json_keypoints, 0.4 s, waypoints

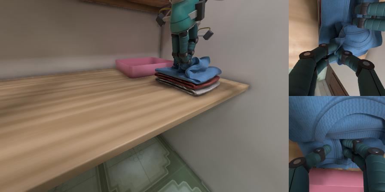R 644 -148 865, -1 6 -100, -70 71 5, 21, tips 0 -20 145, 12 18 147, -12 18 147. L 526 -122 911, 32 -34 -88, 60 -65 47, 0, tips 0 6 147, 12 -7 148, -12 -5 147. Base. Head 2 28. Camera 189 3 952, 88 3 -47, 3 -100 0
{"right": {"points": [645.4, -155.5, 984.7, 658.7, -162.7, 863.9, 629.8, -133.6, 866.0], "thumb": [0.0, -19.8, 145.0], "index": [11.5, 18.3, 146.5], "middle": [-11.5, 18.4, 146.9]}, "left": {"points": [487.6, -81.2, 1016.9, 532.2, -128.8, 915.7, 520.3, -115.8, 906.3], "thumb": [0.0, 6.4, 146.9], "index": [11.5, -6.8, 147.9], "middle": [-11.5, -5.5, 146.9]}, "base": [0.0, 0.0, 0.000], "head": [0.034, 0.489]}

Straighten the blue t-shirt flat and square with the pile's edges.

{"right": {"points": [643.7, -154.0, 984.7, 651.5, -155.6, 864.3, 633.7, -137.6, 865.6], "thumb": [0.0, -11.4, 145.8], "index": [11.5, 10.2, 146.6], "middle": [-11.5, 8.6, 147.0]}, "left": {"thumb": [0.0, -14.6, 134.7], "index": [11.5, 10.4, 139.1], "middle": [-11.5, 9.1, 139.5]}, "head": [0.033, 0.489]}
